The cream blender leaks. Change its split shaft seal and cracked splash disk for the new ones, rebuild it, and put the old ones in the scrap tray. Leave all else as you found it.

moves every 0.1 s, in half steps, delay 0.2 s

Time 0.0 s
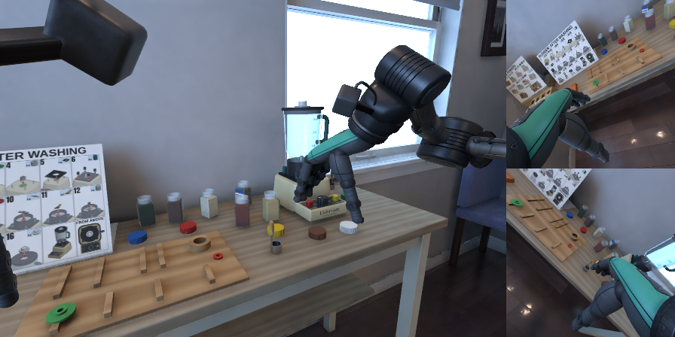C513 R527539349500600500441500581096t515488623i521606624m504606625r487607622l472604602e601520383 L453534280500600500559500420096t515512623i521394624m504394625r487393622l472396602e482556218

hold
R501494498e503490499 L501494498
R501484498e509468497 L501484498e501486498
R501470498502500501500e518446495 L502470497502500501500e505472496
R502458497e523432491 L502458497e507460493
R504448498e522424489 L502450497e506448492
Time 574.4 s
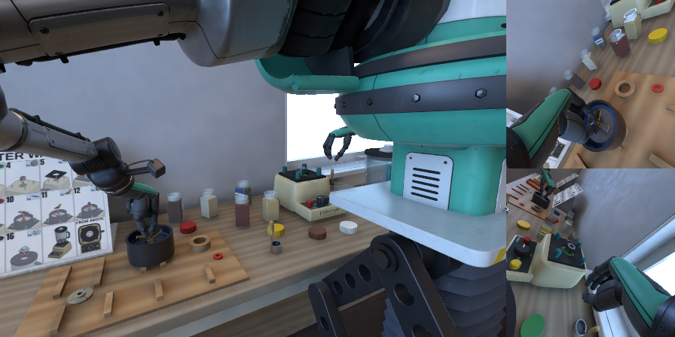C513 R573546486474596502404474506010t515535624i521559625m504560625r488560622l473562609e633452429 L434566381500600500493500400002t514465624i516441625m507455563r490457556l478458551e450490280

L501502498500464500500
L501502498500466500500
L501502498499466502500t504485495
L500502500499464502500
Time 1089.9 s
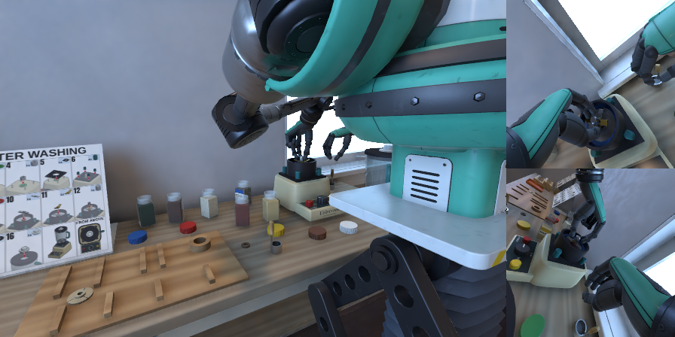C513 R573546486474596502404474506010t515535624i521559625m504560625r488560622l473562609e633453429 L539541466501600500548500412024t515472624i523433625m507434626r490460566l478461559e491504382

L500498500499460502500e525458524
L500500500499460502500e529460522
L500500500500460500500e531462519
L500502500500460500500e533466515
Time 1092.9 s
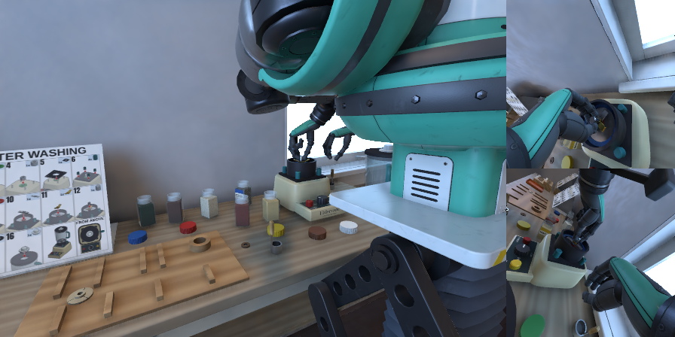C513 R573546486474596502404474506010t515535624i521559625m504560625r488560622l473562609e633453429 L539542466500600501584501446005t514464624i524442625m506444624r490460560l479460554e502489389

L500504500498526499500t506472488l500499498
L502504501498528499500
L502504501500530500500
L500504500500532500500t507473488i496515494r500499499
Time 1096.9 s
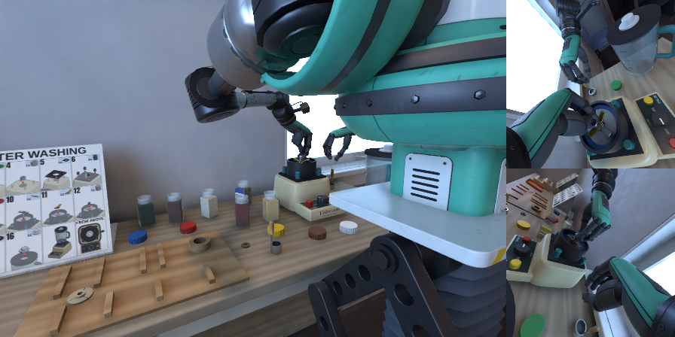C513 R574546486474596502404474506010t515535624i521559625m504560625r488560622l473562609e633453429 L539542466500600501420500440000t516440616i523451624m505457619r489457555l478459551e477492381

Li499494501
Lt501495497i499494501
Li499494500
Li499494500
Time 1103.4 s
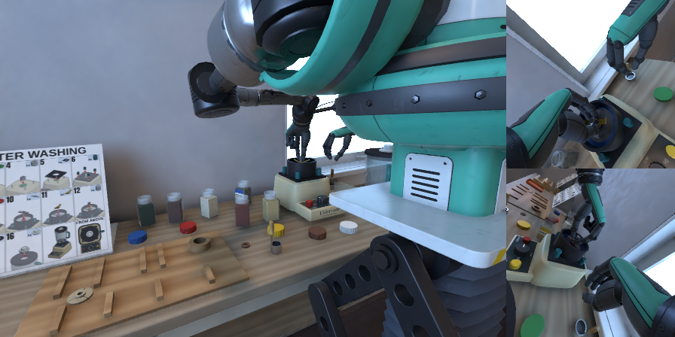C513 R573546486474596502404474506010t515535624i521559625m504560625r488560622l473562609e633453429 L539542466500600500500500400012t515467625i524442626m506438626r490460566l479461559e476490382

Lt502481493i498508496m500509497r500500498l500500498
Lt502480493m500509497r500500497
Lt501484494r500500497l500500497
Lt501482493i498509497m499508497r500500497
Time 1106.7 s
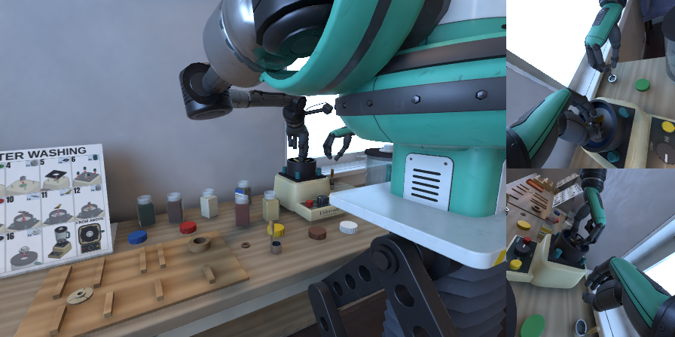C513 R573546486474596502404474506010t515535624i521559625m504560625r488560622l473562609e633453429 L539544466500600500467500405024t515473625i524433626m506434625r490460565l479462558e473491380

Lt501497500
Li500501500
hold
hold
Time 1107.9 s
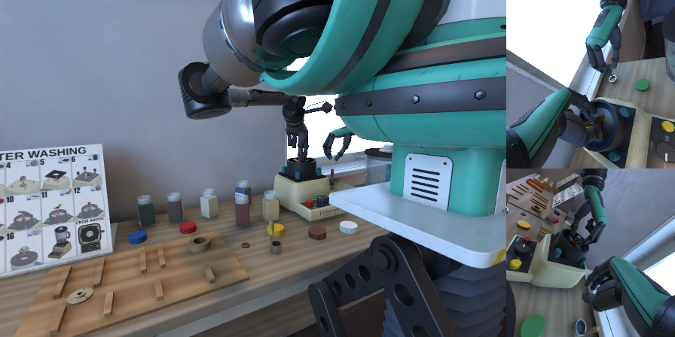C513 R573546486474596502404474506010t515535624i521559625m504560625r488560622l473562609e633453429 L539542466500600500467500406024t515473624i524434626m507434626r490460566l479461559e473490380

L500496500500474500500
L500496500500466500500
L500498500500464500500
L500498500500464500500
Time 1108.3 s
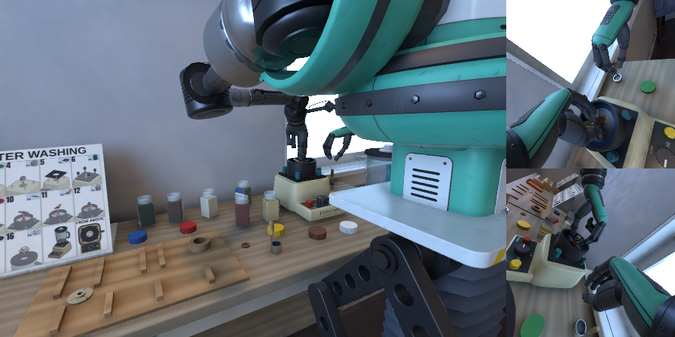C513 R573546486474596502404474506010t515535624i521559625m504560625r488560622l473562609e633453429 L539542466500600500483500401024t515473624i524434626m507434626r490460566l479461559e474490380

L498498499500464500500
L500498500502464501500
L500498500501462503500e523494513
L500500500499466502500
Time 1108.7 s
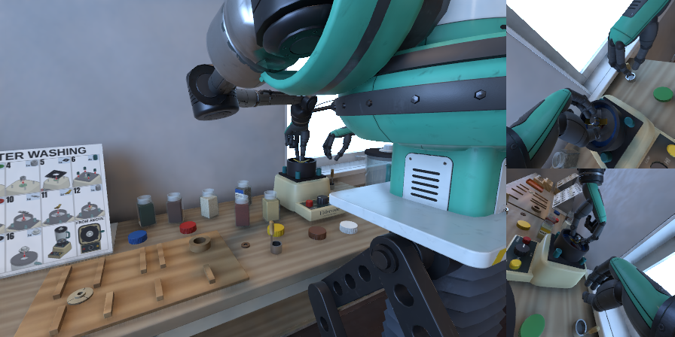C513 R573546486474596502404474506010t515535624i521559625m504560625r488560622l473562609e633453429 L539542466501600500508500400024t515473624i524434626m507434626r490460566l479461559e478491382

L500500500500490500500
L498502499500516500500
L498502499500526500500
L498500499500522500500
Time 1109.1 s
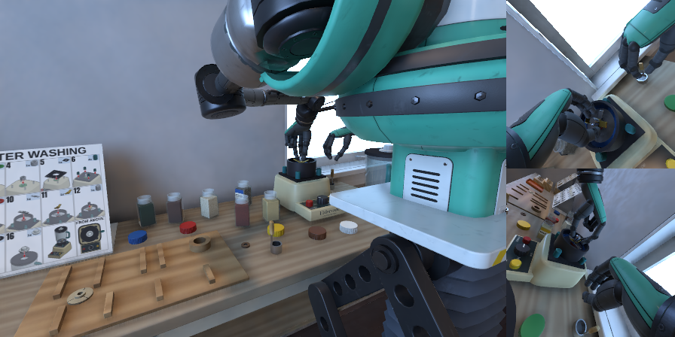C513 R573546486474596502404474506010t515535624i521559625m504560625r488560622l473562609e633453429 L539542466500600500517500401024t515473624i524434626m507433626r490460566l479461559e479491383

L500500500500512500500
L502498501500506500500
hold
L501498498
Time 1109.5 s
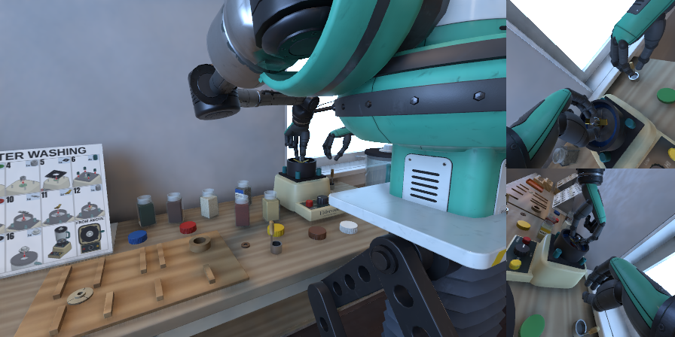C513 R573546486474596502404474506010t515535624i521559625m504560625r488560622l473562609e633453429 L538542466500600500507500400024t515473624i524434626m507433626r490460566l479461559e478491382

hold
L498500499
hold
Lt500495500i500506500m500506500
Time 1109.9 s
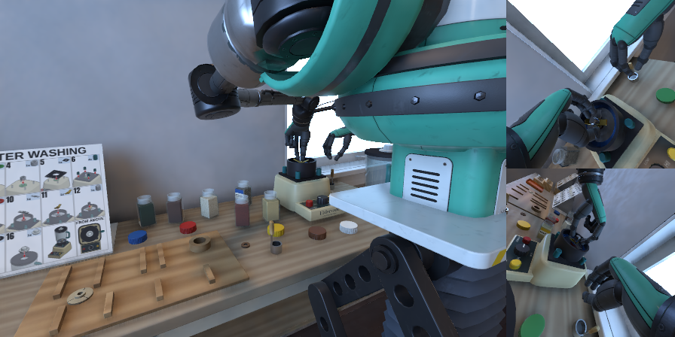C513 R573546486474596502404474506010t515535624i521559625m504560625r488560622l473562609e633453429 L538542466500600500506500400024t515473624i524434626m507433626r490460566l479461559e477491382

L501502498
Lt500495500i500506500m500506500
Lt500495500i500506500m500501499
Lt500498500i500506500
Lt500501500i500507500
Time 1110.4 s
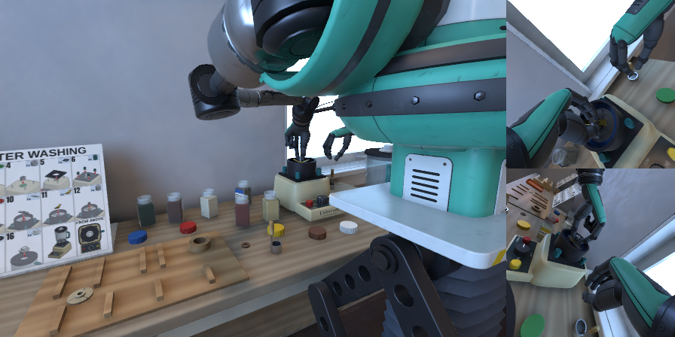C513 R573546486474596502404474506010t515535624i521559625m504560625r488560622l473562609e633453429 L539542466500600500506500400014t515468625i524440626m507438627r490460566l479461559e477491382

Lt500494498i499504498m499506498
Lt501484495i498507496m499510497r500500497l500500498
Lt503475491i497510495m499513495
Lt503475490i497512495r500500497l501500497
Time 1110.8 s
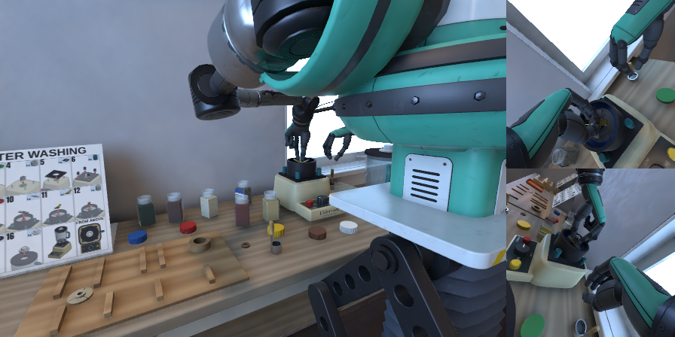C513 R573546486474596502404474506010t515535624i521559625m504560625r488560622l473562609e633453429 L539542466500600500506500400011t515467625i524444626m506438626r490460566l479461559e478491382

Lt502478491m499512495r500500497
Lr500500497l501499498
Li498509496m500511495r500500497l500500498
Lr500500497l500500498
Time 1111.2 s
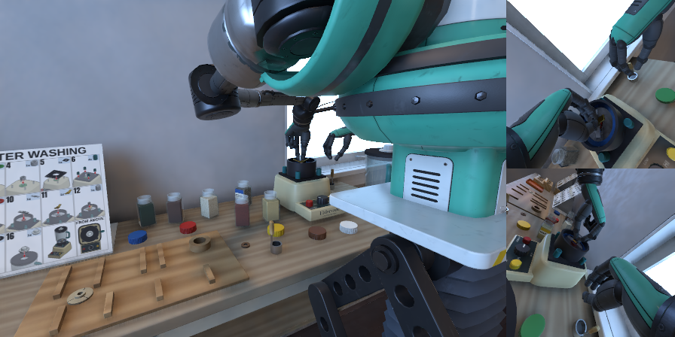C513 R573546486474596502404474506010t515535624i521559625m504560625r488560622l473562609e633453429 L539542466500600500506500400000t518458622i523447624m506442625r490460562l480461556e477491382

L497502501l500500498
L497504501r500499497l500499498
L498504499500508500500
L498504499500520500500
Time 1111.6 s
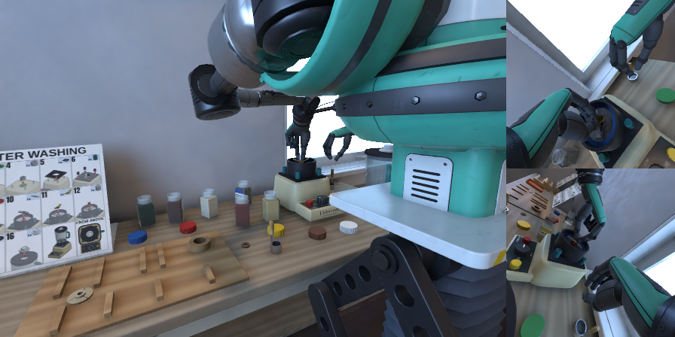C513 R573546486474596502404474506010t515535624i521559625m504560625r488560622l473562609e633453429 L539542466500600501506501400000t518459623i523447624m506442625r490459558l479460553e478491382

L497504501497528501500r500499499l500499499
L497504501497532501500
L498504499498536499500
L498504499498536499500t498482492r499499499
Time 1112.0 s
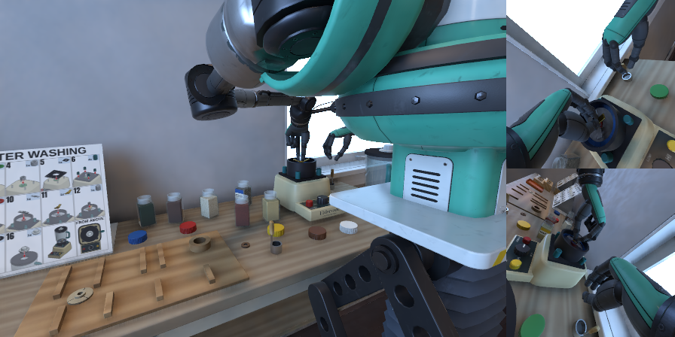C513 R573546486474596502404474506010t515535624i521559625m504560625r488560622l473562609e633453429 L539542466500600500489500401000t520459623i523447624m506443625r490458556l479459551e475491381

L497504501498532499500
L497504501500526500500
L498504499500516500500
hold
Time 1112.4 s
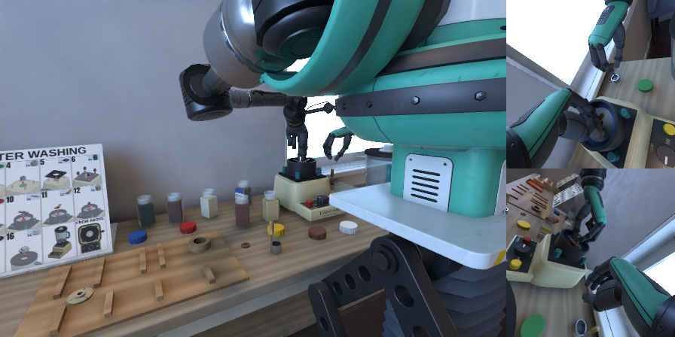C513 R573546486474596502404474506010t515535624i521559625m504560625r488560622l473562609e633453429 L539543466500600500468500405000t522459623i523447624m506444624r489457556l479459551e473491380

L497504501
L497504501
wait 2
L497500501t496485493i499507497m500507496r500500501
L497502501t495497498i500499500m500500499r501501504l501501502
Lt494510501i501489501m500492501r501502508l500502504
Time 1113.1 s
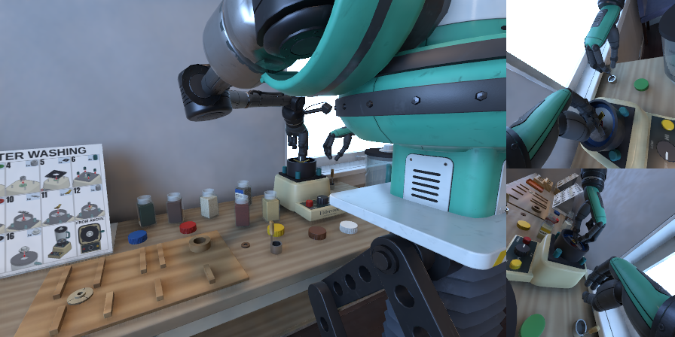C513 R573546486474596502404474506010t515535624i521559625m504560625r488560622l473562609e633453429 L539543466500600500465500406000t522458622i523447624m506444624r489457556l479459551e473491379

Lt493515502i502485501m500489501r501503507l500503506
Lt494516502i501484501m500490501r500501506l500501505
Lt497509501i500491501l500500504
Lt499502500i499498500m500499500
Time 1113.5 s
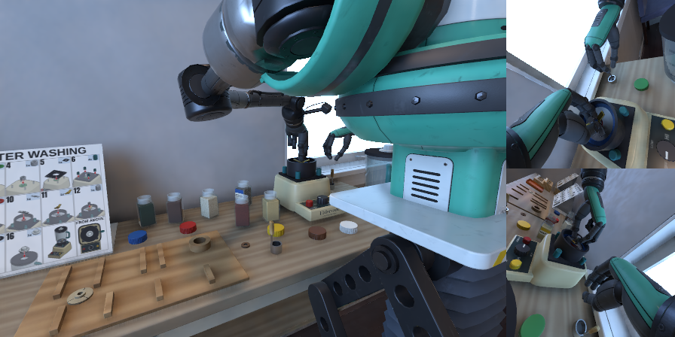C513 R573546486474596502404474506010t515535624i521559625m504560625r488560622l473562609e633453429 L538543466500600500465500406019t516470624i524436625m506435625r490460564l479462556e473491379

Lt500499500i500501500
L501498498i500502500
hold
hold
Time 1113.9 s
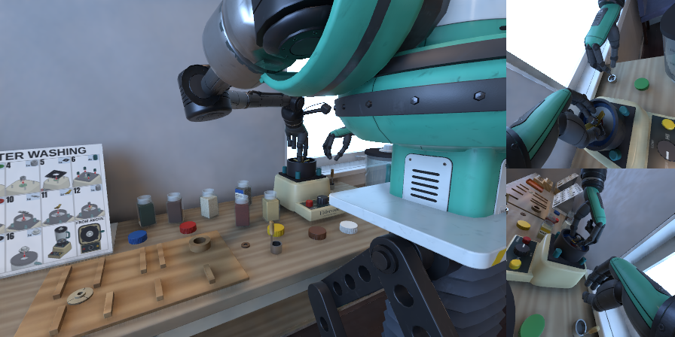C513 R573546486474596502404474506010t515535624i521559625m504560625r488560622l473562609e633453429 L538543466500600500465500406027t514474624i524432625m506433625r490460566l479461559e473491379

L500496500500496500500
L500492500500492500500
L501488498500488500500
L501486498500482500500
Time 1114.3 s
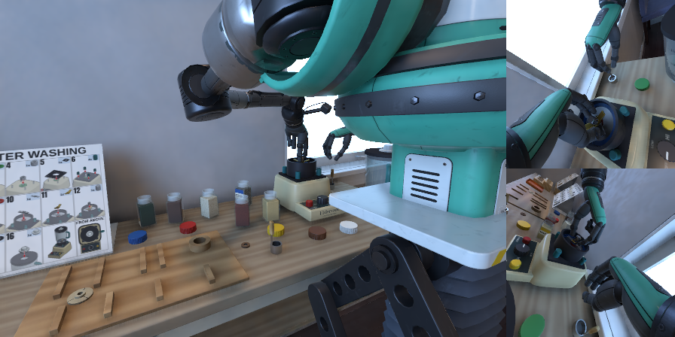C513 R573546486474596502404474506010t515535624i521559625m504560625r488560622l473562609e633453429 L538543466500600500468500405026t515474624i524433625m506433625r490460566l479461559e473491379

L501486498500474500500
L501488498500468500500
L501492498500464500500
L501496498500460500500
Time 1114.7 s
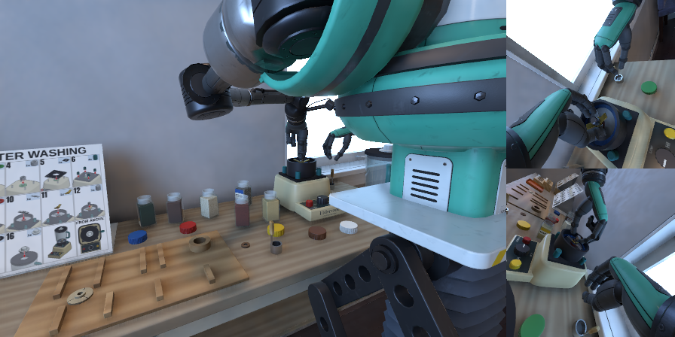C513 R573546486474596502404474506010t515535624i521559625m504560625r488560622l473562609e633453429 L539540465500600500484500401026t515474624i524433625m506433625r490460566l479461559e474491380

L500498500500460500500
L500498500500460500500
L500496500499460502500e524494514
L501498498499460502500e529492515
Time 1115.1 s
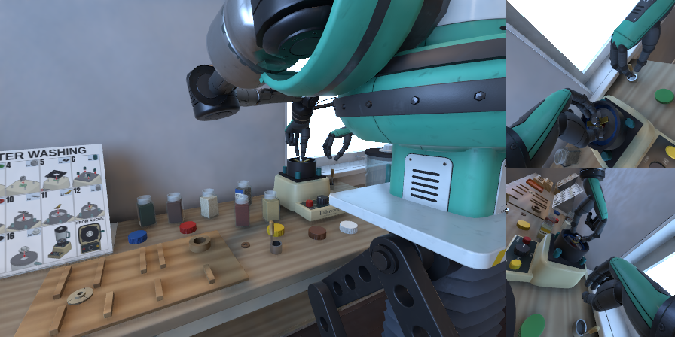C513 R573546486474596502404474506010t515535624i521559625m504560625r488560622l473562609e633453429 L539539465501600500515500401026t515474624i524433625m506433625r490460566l479461559e478491382

L501496498501460503500
L501496498500460500500
L500498500500460500500
L500498500500460500500
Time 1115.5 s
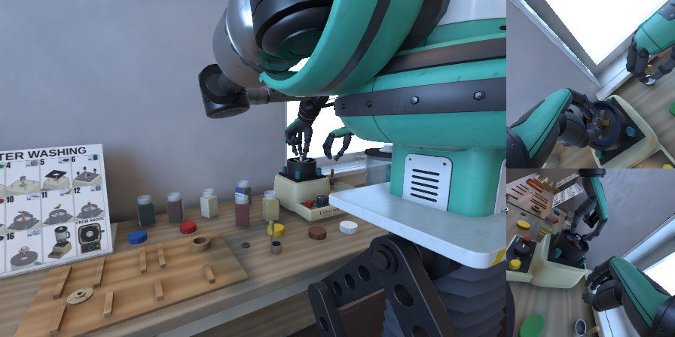C513 R573546486474596502404474506010t515535624i521559625m504560625r488560622l473562609e633453429 L539539465500600500539500408026t515474624i524433625m506433625r490460566l479461559e484490385

L500496500500460500500
L500496500499460502500e537486513
L502496501499462502500e537474516
L502496501500462500500e537478513
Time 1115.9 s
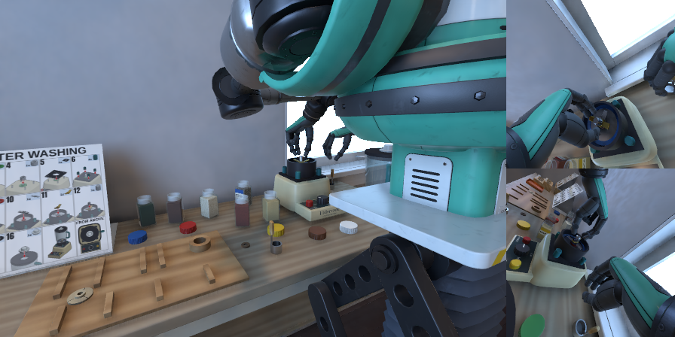C513 R573546486474596502404474506010t515535624i521559625m504560625r488560622l473562609e633453429 L539539465501600500563500423026t515474624i524433625m506433625r490460566l479461559e491490387

L501498498500470500500e530486509
L499498497500478500500e523490506
L498498499e512492504
Le503496502
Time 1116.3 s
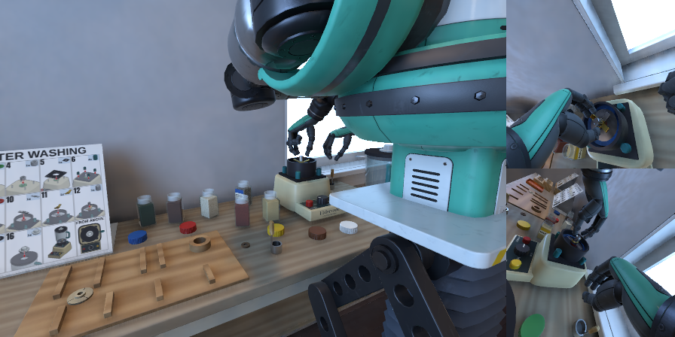C513 R573546486474596502404474506010t515535624i521559625m504560625r488560622l473562609e633453429 L539538466501600500579500438026t515474624i524433625m506433625r490460566l479461559e497486389

hold
hold
hold
hold
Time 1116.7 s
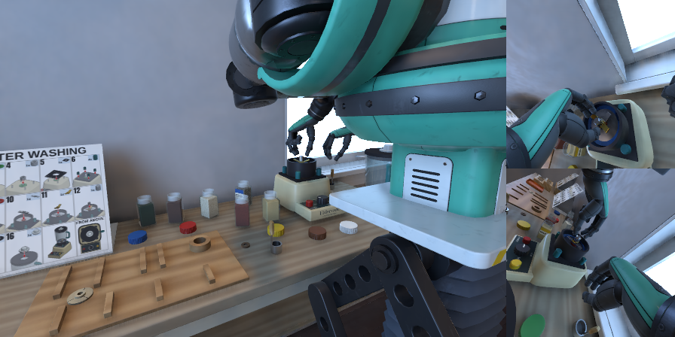C513 R573546486474596502404474506010t515535624i521559625m504560625r488560622l473562609e633453429 L539538466501600500579500439026t515474624i524433625m506433625r490460566l479461559e497486390

hold
Lt500504501i499494502m500504498
Lt500515502i497482503m499516486
Lt500528501i496470501m499523469
Lt501532498i495470497m500517458
Lt501523496i494482495m501506468
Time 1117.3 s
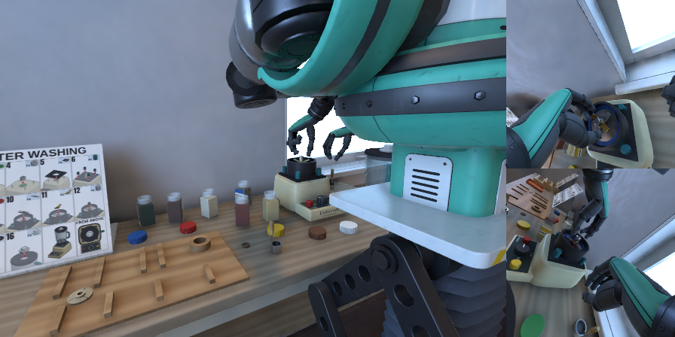C513 R573546486474596502404474506010t515535624i521559625m504560625r488560622l473562609e633453429 L539538466501600500579500439043t514489627i521413628m505450608r490460566l479461559e497486390

hold
Lt500504499m500500494
hold
hold
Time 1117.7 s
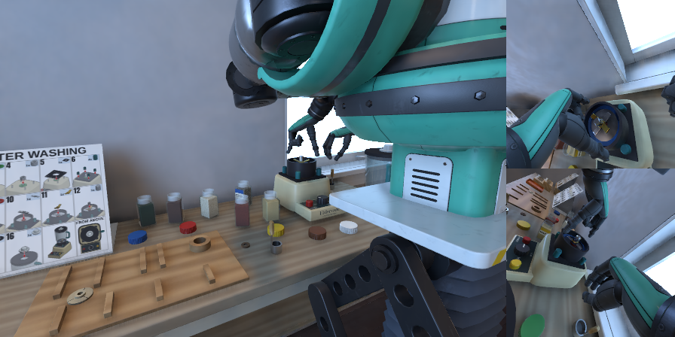C513 R573546486474596502404474506010t515535624i521559625m504560625r488560622l473562609e633453429 L539538466501600500579500439069t515512623i515399625m506456576r490460566l479461559e497486390

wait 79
Lt500494501i500501500
Lt500488501i500506500
Lt500485501i500509500
Lt500487500i500508499
Lt500487500i500509499
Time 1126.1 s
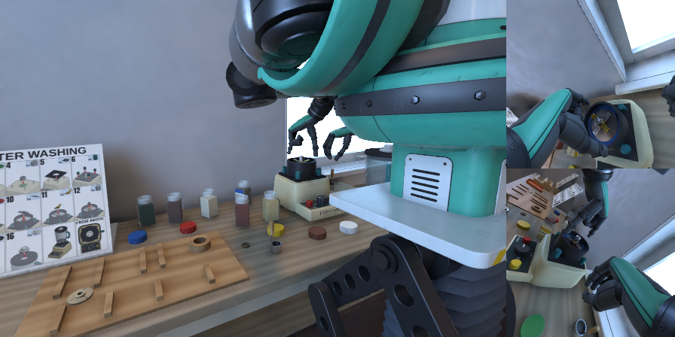C513 R573546486474596502404474506010t515535624i521559625m504560625r488560622l473562609e633453429 L539538466501600500579500439054t515501624i515407626m506457574r490460566l479461559e497486390

Lt500487500i500511500
Lt500487500i500512500
Lt500490500i500512500
Lt500491500i500512500
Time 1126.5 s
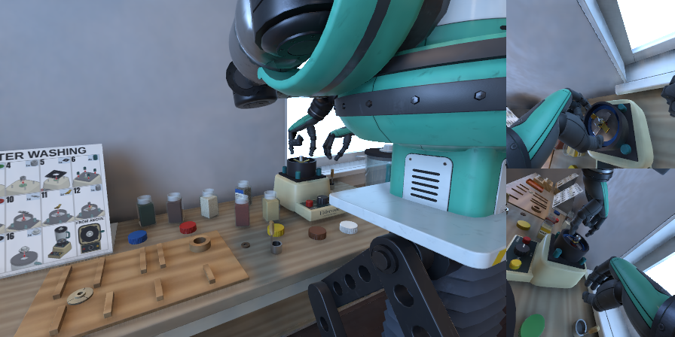C513 R573546486474596502404474506010t515535624i521559625m504560625r488560622l473562609e633453429 L539538466501600500579500439031t515484624i515420626m506457574r490460566l479461559e497486390

Lt500492500i500505500
Lt500498500i500505500
Lt500497500i500504500
Lt500497499i500506499
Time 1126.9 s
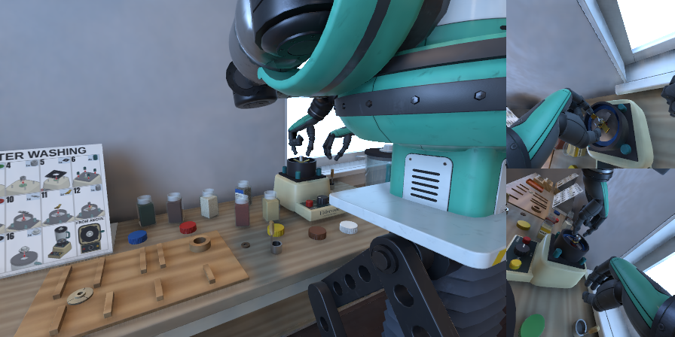C513 R573546486474596502404474506010t515535624i521559625m504560625r488560622l473562609e633453429 L539538466501600500579500439017t515475624i516430626m506457574r490460566l479461559e497486390

Lt500499500i499501500
Lt500496499i500505499
Lt500489497i501512497m500500498r500500498l500499498
Lt500500501i500499500m500499500r500500501l500500501
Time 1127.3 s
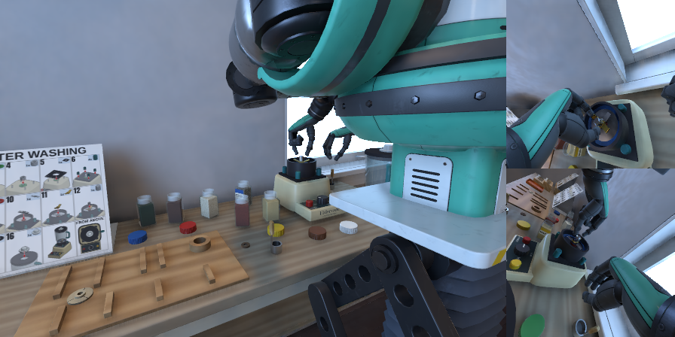C513 R573546486474596502404474506010t515535624i521559625m504560625r488560622l473562609e633453429 L539538466501600500579500439012t515473624i515434625m506457574r490460566l479461559e497486390

L500500500500504500500t500504501r500500501l500500501
L500500500500508500500
L498502499500516500500
L497506501500522500500
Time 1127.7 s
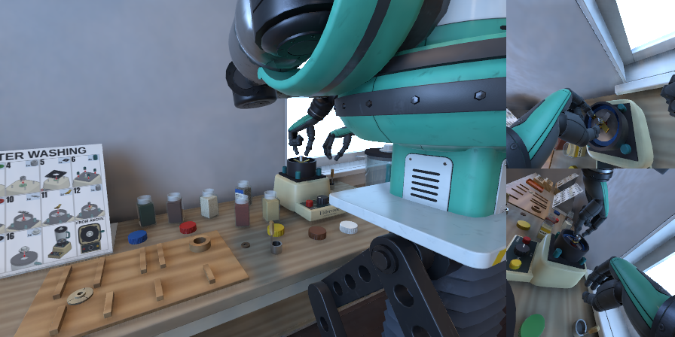C513 R573546486474596502404474506010t515535624i521559625m504560625r488560622l473562609e633453429 L539538466501600500578500437012t515472624i516434625m506456574r490460566l479461560e497486390

L497508501500526500500
L497508501500526500500
L498508499500524500500
L500508500500520500500
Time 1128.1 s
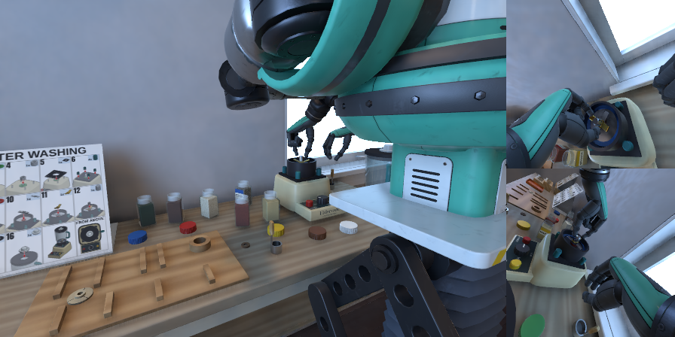C513 R573546486474596502404474506010t515535624i521559625m504560625r488560622l473562609e633453429 L539539466500600500566500425013t515473624i516433625m506456574r490460566l479461560e492487388

L503508499500518500500
L500508500500518500500
L498508499500514500500
L498506499500510500500
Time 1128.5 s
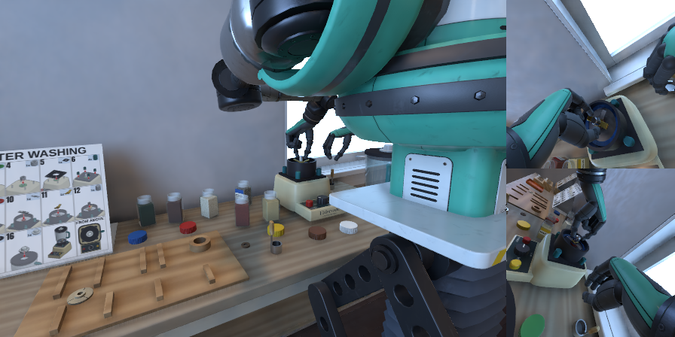C513 R573546486474596502404474506010t515535624i521559625m504560625r488560622l473562609e633453429 L539541466500600500555500417013t515473624i516433625m506456574r490460566l479461560e488487387

L500504500500506500500
hold
hold
hold
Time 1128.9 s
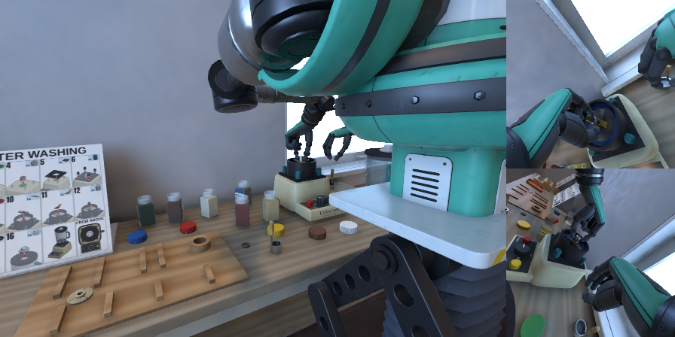C513 R573546486474596502404474506010t515535624i521559625m504560625r488560622l473562609e633453429 L539542466500600500551500414013t515473624i516433625m506456574r490460566l479461560e487488387

Lt500497500i500503500
L502500501t500495499i500504499m500501500r500500499
Lt500499500i500501500r500500499
Lt500497499i500503499
Lt501489497i501512497m500500497r500500498l500500498
Lt500500501i499500500m500499500r500500501l499500500
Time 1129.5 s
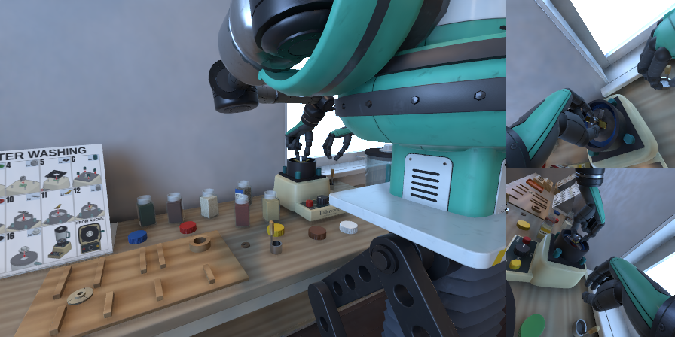C513 R573546486474596502404474506010t515535624i521559625m504560625r488560622l473562609e633453429 L539542466500600500551500414008t515470624i516436625m506457574r490460566l479461560e488488387

Lt501494498i501506498m500500499r500500499l500500499
Lt501485495i502514495m500500497r500500497l500500497
Lr500500497l501499497
Lt501485495i503515495m500500497r500500497l501499497
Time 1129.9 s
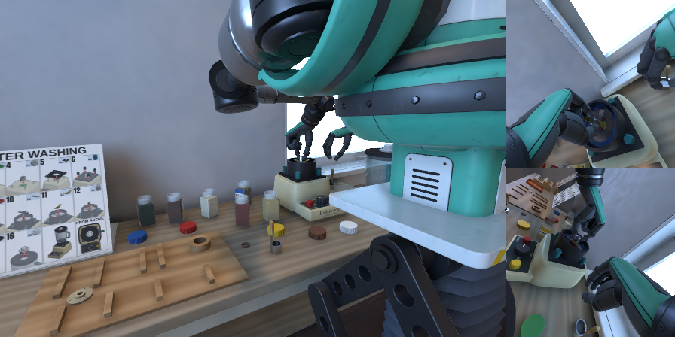C513 R573546486474596502404474506010t515535624i521559625m504560625r488560622l473562609e633453429 L539542466500600500551500414002t516466623i516440624m506456571r490460563l479461557e488488387

L500500500m500500497r500500497l501499498
L500502500t501484495m500500497l500500498
L501504498i502515495m500500497r500500497l500500498
L501506498
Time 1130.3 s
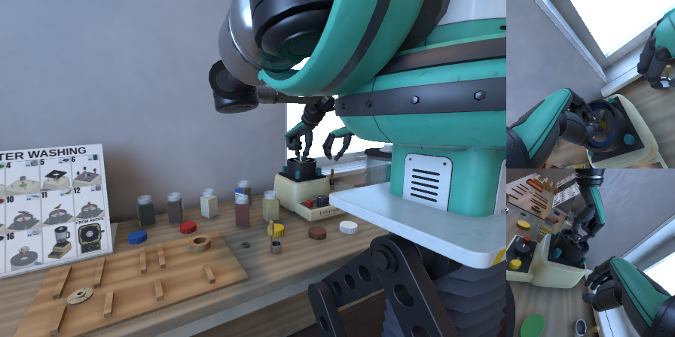C513 R573546486474596502404474506010t515535624i521559625m504560625r488560622l473562609e633453429 L539543466500600500551500414002t515466623i517441624m506456567r490460560l479460554e488488387

Lm500500497r500499498l500499498
hold
hold
L500504500500506500500t502484495m500499499r499499499l500499499
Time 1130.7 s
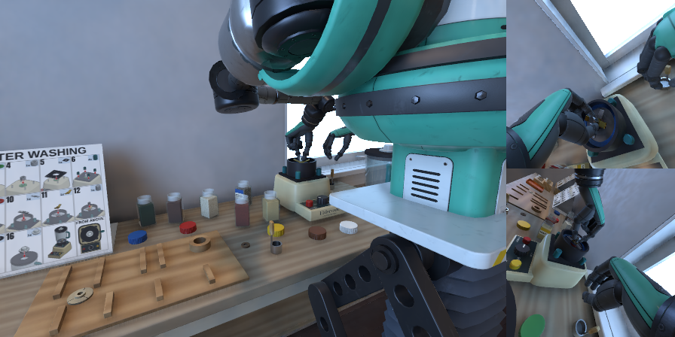C513 R573546486474596502404474506010t515535624i521559625m504560625r488560622l473562609e633453429 L539543466500600500551500414002t515465623i517441624m506456564r490459557l479459552e488488387

L500504500500516500500
L500506500500526500500
L500506500498532499500r500499499
L500504500498534499500
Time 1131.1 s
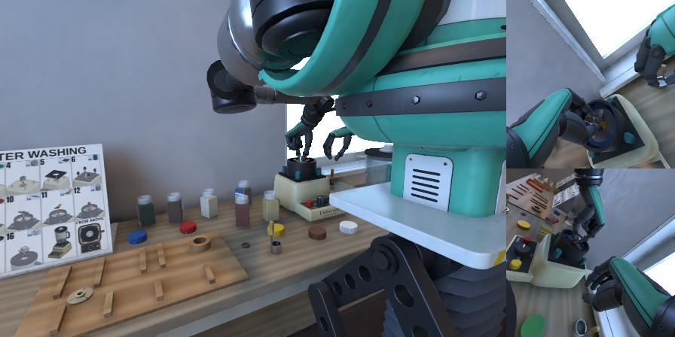C513 R573546486474596502404474506010t515535624i521559625m504560625r488560622l473562609e633453429 L539543466500600501543501410002t515465623i517441624m506455563r490458557l478458551e485488386

L500504500500532500500
L500504500500522500500
L501506498500512500500
hold
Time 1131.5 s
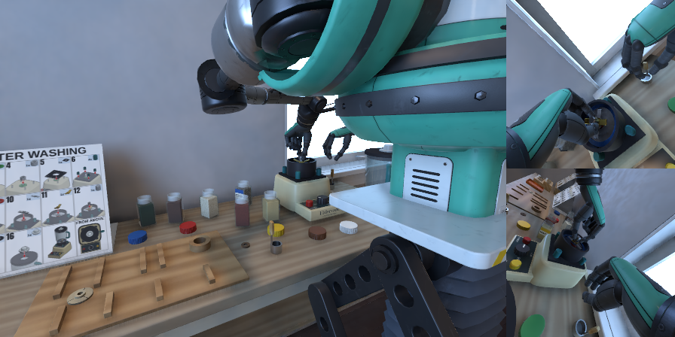C513 R573546486474596502404474506010t515535624i521559625m504560625r488560622l473562609e633453429 L539543466500600501524501403002t516465624i517441625m506455563r490457556l478458551e481488384

hold
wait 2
L500504500498504499500
L500504500498514499500
L501504498498524499500
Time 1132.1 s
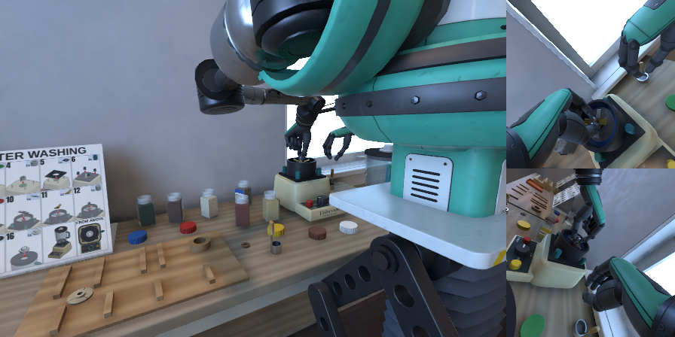C513 R573546486474596502404474506010t515535624i521559625m504560625r488560622l473562609e633453429 L539543466500600501522501402002t516465623i517441625m506455563r490457556l478458551e480488384

L501506498500530500500
L500506500500530500500
L503504499499528502500
L501504498499520502500
